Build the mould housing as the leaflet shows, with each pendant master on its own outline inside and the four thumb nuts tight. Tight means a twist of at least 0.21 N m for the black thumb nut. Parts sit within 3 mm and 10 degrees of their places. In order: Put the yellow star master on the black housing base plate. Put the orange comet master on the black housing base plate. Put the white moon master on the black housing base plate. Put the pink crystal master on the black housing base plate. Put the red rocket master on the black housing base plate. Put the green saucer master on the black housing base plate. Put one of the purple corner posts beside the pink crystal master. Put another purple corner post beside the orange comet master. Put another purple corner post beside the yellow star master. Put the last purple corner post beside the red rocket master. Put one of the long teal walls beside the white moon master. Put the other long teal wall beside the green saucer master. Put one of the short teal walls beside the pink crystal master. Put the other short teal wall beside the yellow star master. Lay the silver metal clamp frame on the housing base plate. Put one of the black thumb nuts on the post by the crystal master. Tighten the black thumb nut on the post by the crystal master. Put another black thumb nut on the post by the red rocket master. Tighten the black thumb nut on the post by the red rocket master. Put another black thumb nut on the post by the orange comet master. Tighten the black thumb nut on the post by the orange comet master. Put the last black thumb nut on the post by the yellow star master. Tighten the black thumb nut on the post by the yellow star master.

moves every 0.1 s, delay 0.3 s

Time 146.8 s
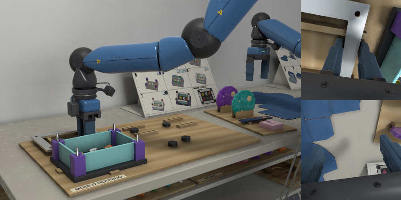C513 R610554601501600500423500436094e651520537 L456583478500600500559500419023e531508459

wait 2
L500493500
L501484500
L503471496
L507462488
L518463473
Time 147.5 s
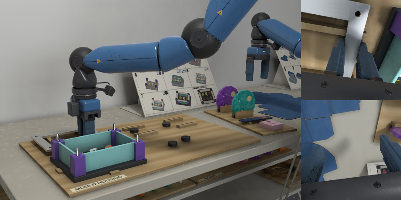C513 R610555601501600500423500436094e651520537 L456582478500600500559500419023e532508459

L530473458
L538485448500499500500
L540494445
L538499449
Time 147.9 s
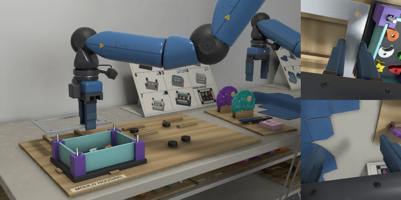C513 R610555602501600500423500436094e651520537 L460568473500600500559500419023e538512455

L533500456500499499500
L521502471
L510504486
L503503495
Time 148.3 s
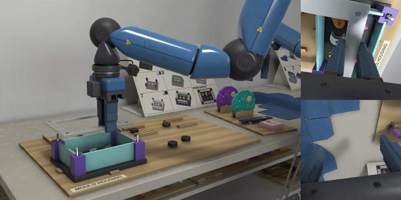C513 R610554601501600500423500436094e651520537 L477564450499600500559501420023e555520447

hold
hold
L501499500500500501500
hold
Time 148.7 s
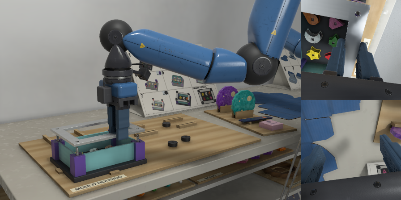C513 R610554601501600500423500436094e651520537 L483565442500600500560500420023e561521445

hold
L500499500
L499500499
L499502499
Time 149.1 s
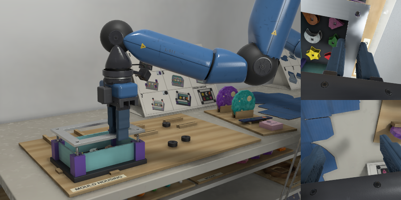C513 R610554601501600500423500436094e651520537 L483565442500600500560500420023e561521445

L500503499
L500503500
L500503500
L500503500
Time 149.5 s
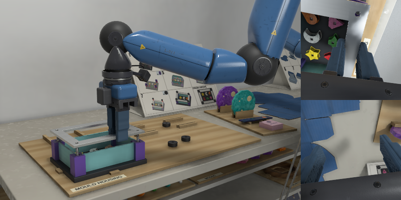C513 R610555601501600500423500436094e651520537 L482566442500600500560500420023e561521445

L501504500
L500505500500500500500
L499504500
L500503500
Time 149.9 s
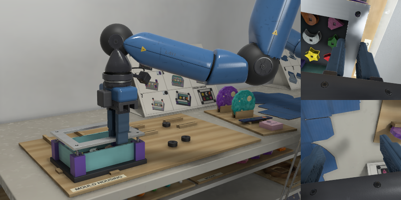C513 R610554601501600500423500436094e651520537 L482568442499600500560501420023e561521445

L500502500
L500502500
L500503500
L500503500
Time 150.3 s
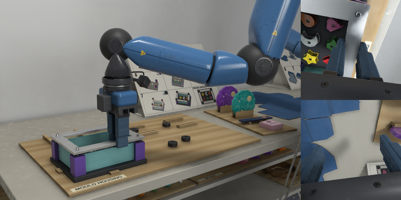C513 R610554601501600500423500436094e651520537 L482570442500600500560500420023e561521445

L500502500
L500501500
hold
hold
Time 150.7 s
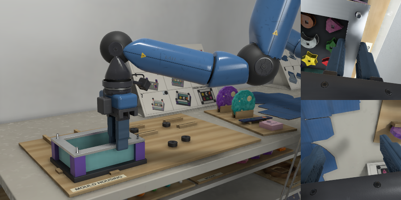C513 R610554601501600500423500436094e651520537 L482572442500600500560500420023e561521445

L500499500
hold
hold
hold
L500500500500500500514
L500500500500500500509
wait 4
L500497500
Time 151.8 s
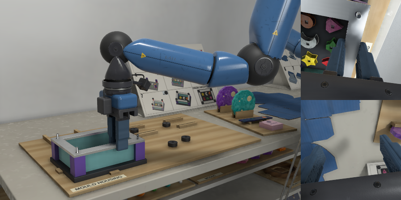C513 R610554601501600500423500436094e651520537 L482572442500600500560500420026e561521445

L501492500
L501486501500499500509
L503480503500498500500
L508480509500494500500
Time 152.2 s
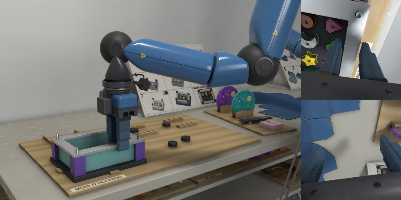C513 R610554601501600500423500436094e651520537 L482571442500600500560500420032e562521445

L519489521500484500500
L529496533500475500500
L538499542501468500500
L543500548501464500500
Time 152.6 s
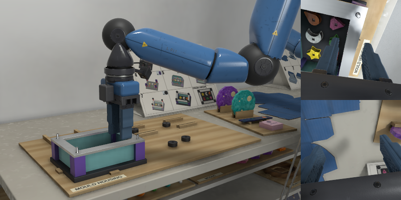C513 R610554601501600500423500436094e651520537 L484564444500600500564500423041e562522445

L545500549500463499500
L542504546500465499500
L536514540501469500500
L527520531501476500500
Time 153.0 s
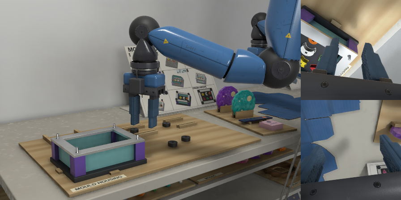C513 R610555601501600500423500436094e651520537 L500563461499600500591501459041e576524447

L515518517501486499500
L505512507
L501506502501499500500
hold
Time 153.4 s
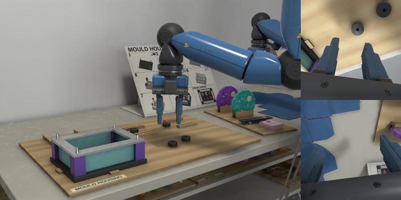C513 R610554601501600500423500436094e651520537 L515568479499600499600501504041e585524444

hold
L501500500500495500500
L501502500500490500500
L501509500500489500500
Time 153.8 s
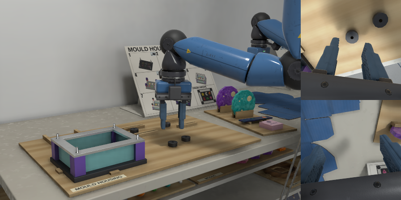C513 R610554601501600500423500436094e651520537 L516571481500600500600500509041e586524443

L501516500500490500500
L501524500
L500527500
L500520500
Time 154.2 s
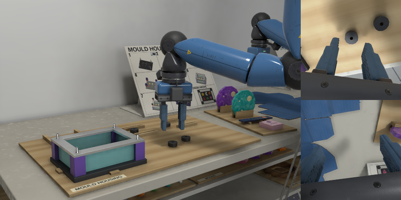C513 R610554601501600500423500436094e651520537 L517573481500600500598500520041e586524443

L500511500
hold
hold
L500500500500499500460
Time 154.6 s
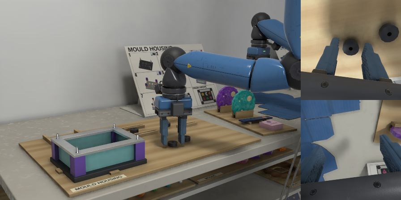C513 R610554601501600500423500436094e651520537 L517583481500600500597500525041e587524443

hold
hold
hold
hold
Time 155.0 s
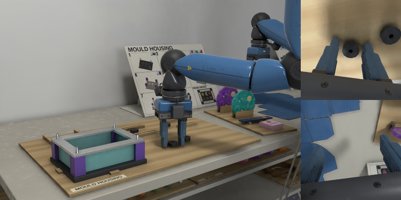C513 R610554601501600500423500436094e651520537 L517584481500600500597500526041e587524443

hold
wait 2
L500495500
L499488499
L496477494500496500500
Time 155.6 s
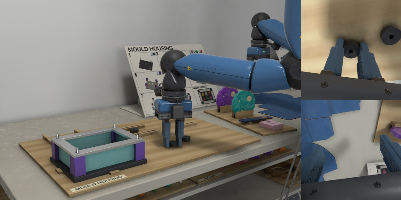C513 R610554601501600500423500436094e651520537 L517584481500600500597500526026e587524443

L490467488500489500500
L481463477500478500500
L473465466500468500500
L467475457500461499500
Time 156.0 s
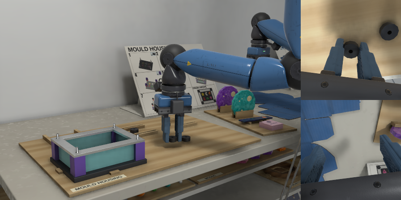C513 R610555601501600500423500436094e651520537 L516578480500600500596500528026e587524443

L464486454499458499500
L466494459499462500500
L473499467499469500500
L484502479499480500500
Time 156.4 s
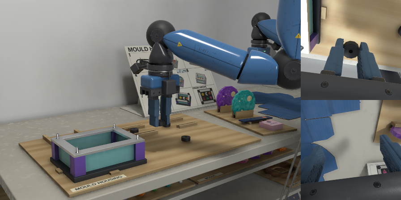C513 R610555601501600500423500436094e651520537 L505564466500600501574499567026e580524446

L493504490499491500500
L498503496499497501500
hold
L500500500500500500500
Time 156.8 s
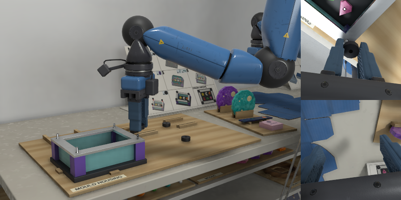C513 R610554601501600500423500436094e651520537 L494563452500600500537499593026e571523446

hold
hold
hold
L499501500
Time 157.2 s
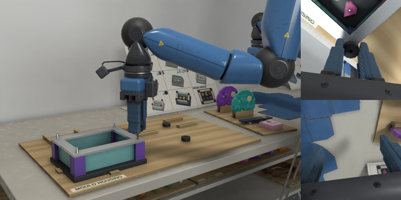C513 R610554601501600500423500436094e651520537 L493564451500600500534500594026e571523446

L500503500
L500505500
L500506500
L500505500
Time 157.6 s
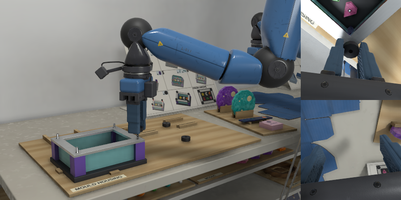C513 R610554601501600500423500436094e651520537 L493564451500600500534500594026e571523446

L501506500
L501507500
hold
L500501500
